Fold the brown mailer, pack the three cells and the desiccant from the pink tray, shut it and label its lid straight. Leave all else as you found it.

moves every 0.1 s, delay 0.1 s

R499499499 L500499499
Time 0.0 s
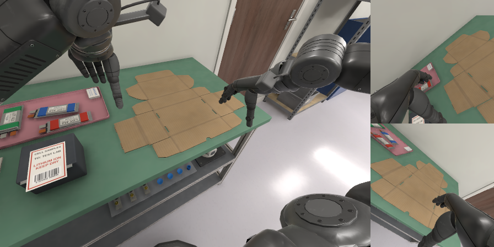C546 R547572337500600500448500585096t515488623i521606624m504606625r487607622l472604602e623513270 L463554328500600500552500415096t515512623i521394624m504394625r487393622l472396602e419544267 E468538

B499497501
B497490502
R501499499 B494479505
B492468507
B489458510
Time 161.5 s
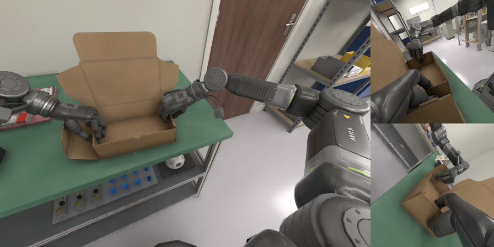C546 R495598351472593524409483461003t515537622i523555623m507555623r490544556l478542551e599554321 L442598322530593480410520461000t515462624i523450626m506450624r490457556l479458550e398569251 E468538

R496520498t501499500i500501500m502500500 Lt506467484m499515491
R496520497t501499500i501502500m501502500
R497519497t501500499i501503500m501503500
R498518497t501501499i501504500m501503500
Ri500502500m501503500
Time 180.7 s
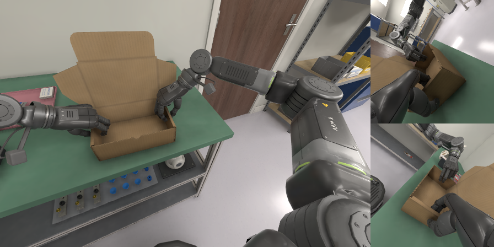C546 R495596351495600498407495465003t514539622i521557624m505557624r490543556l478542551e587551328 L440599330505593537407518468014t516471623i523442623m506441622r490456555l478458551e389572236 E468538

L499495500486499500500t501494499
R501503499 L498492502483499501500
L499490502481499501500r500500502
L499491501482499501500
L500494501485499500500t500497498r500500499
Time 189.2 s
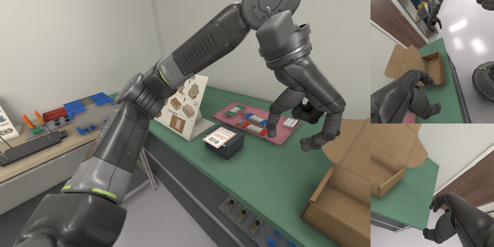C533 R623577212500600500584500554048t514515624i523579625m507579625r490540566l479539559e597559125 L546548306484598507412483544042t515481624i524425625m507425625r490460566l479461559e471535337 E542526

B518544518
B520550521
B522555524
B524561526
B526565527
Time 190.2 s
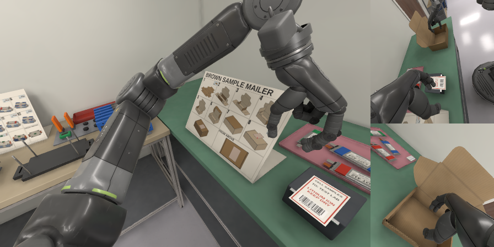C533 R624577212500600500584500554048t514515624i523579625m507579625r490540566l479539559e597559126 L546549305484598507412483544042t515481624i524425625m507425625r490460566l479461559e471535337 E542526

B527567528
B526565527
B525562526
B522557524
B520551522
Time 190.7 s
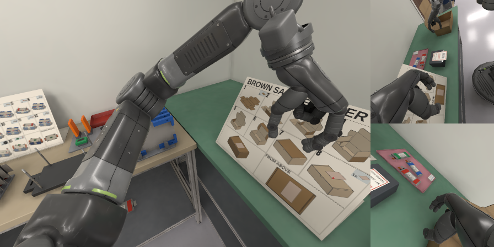C533 R624577211500600500584500554048t514515624i523579625m507579625r490540566l479539559e597559121 L547549305484598507412483544042t515481624i524425625m507425625r490460566l479461559e473534334 E542526

B518545519
B516539516
B514532513
B510524510
L500499499 B507516507
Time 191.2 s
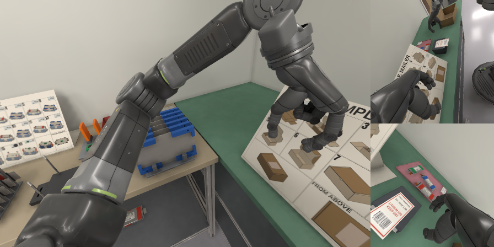C533 R624577211500600499584500554048t514515624i523579625m507579625r490540566l479539559e597559123 L547548305484599507412483544042t515481624i524425625m507425625r490460566l479461559e472534335 E542526

B503508504
hold
hold
hold
hold
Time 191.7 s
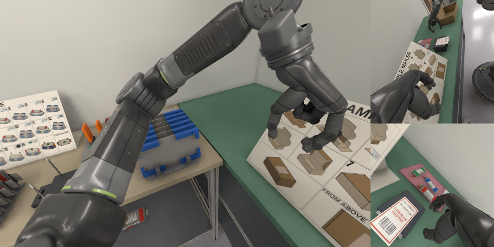C533 R624577211500600500584500554048t514515624i523579625m507579625r490540566l479539559e597559126 L546548305484598507412483544042t515481624i524425625m507425625r490460566l479461559e471535338 E542526

hold
hold
hold
hold
E497500
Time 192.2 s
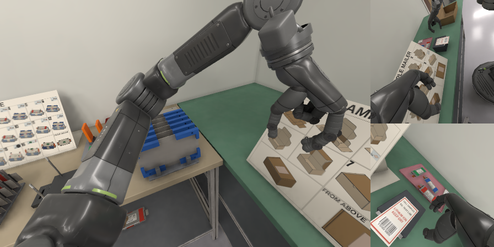C533 R624577211500600500584500554048t514515624i523579625m507579625r490540566l479539559e597559125 L547549305484598507412483544042t515481624i524425625m507425625r490460566l479461559e471535337 E542526

E483500
E459500
E429501
E399502
E372503
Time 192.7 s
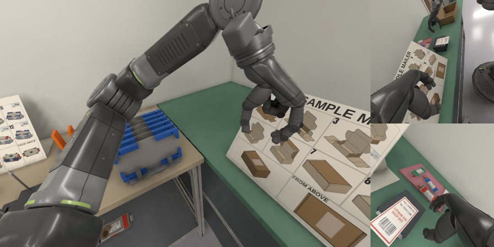C534 R625577227500600500577500564048t514515624i523579625m507579625r490540566l479539559e609558138 L536548310483598505407483533042t515481624i524425625m507425625r490460566l479461559e457534332 E535526

E350504
E334504
E326504
E327504
E336504
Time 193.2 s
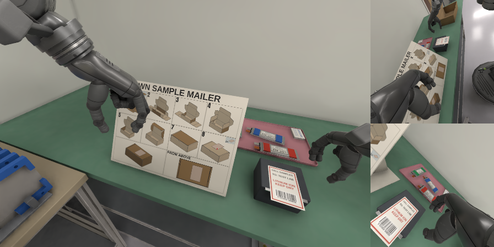C537 R584575317500600500504500600048t514515624i523579625m507579625r490540566l479539559e639557246 L463547307485598491413483453042t515481624i524425625m507425625r490460566l479461559e393533264 E486527

E351503
E374503
E403502
E436502
hold
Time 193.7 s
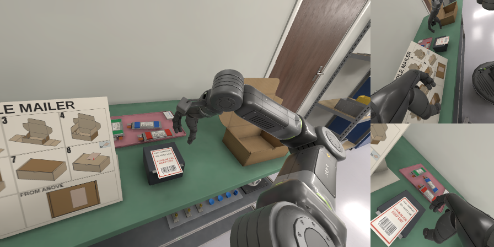C534 R507576348500600500439500579048t514515624i523579625m507579625r490540566l479539559e595558329 L420548263494598484463483409042t515481624i524425625m507425625r490460566l479461559e395534185 E446528

hold
hold
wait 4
Rt501499500i500501501m500499500
Rt500493501i498508502m499490497
Rt500484501i495517501m498474480
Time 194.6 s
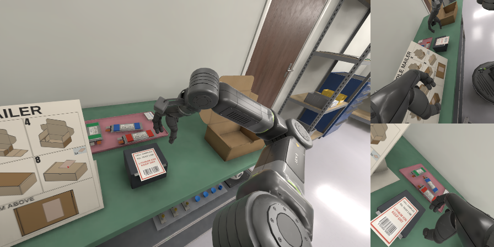C533 R497576348500600500433500574049t515515624i524579625m507579625r490540566l479539559e586558336 L417548256496598483471483406042t515481624i524425625m507425625r490460566l479461559e398534176 E442528

Rt500478499i493521498m499468461
Rt501480498i494518497m501477457
Rm501491474
Rm501497490
Rm500500495
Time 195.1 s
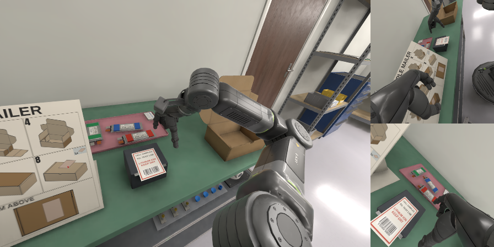C533 R497576348500600500433500574070t515489623i516605624m506544580r490540566l479539559e586558336 L417548256496598483471483406042t515481624i524425625m507425625r490460566l479461559e398534176 E442528

hold
R497500503500501500500t500502501i500498501
R491503510500502500500
R481507522500505500500t499506501i499496501
R471512534500507500500i499495501
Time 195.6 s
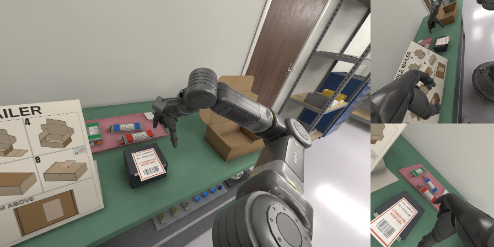C533 R495577350500600500434500575070t515489623i516604624m506544575r490540566l479539559e585557337 L417548256495598483471483406042t515481624i524425625m507425625r490460566l479461559e398534176 E442528

R464514543500509500500t500506501i500493501
R463515546501510500500i500494500
R462515547501510500500t500508500i500495500
R463515545501510501500t500508500i500496500 L500499498
R463515546501510501500i500495499
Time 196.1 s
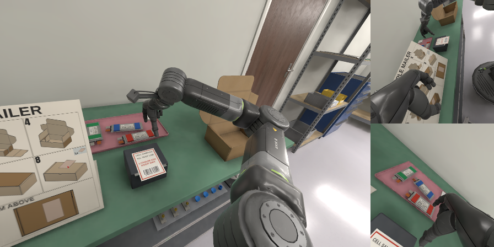C533 R480584369501600499445501583056t515498626i515595625m506544575r490540566l479539559e570554345 L417548256495598483471483406042t515481624i524425625m507425625r490460566l479461559e399534176 E442528

R463515546501510501500t500503497i500495498e456495514
R463514545501510501500t500506492i500491489
R465513543501510501500t500508488i500495492
R471511536501508500500t500508486i500497492
R478508527502506500500t500504491i500497492
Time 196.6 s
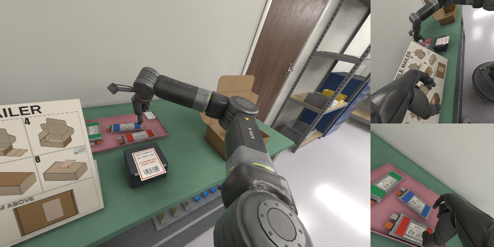C533 R464591389500600499458501591040t515508620i515584619m506544575r490540566l479539559e549552351 L418547256496598483471483406042t515481624i524425625m507425625r490460566l479461559e399534176 E442528

R487504516502504500500t500503495i500495493
R494500507501502501500t500505498i500495500m500500499r500500499
R499498501t500501498i500499498r500500499
R500498499r500500499
Rt500498500r500500501
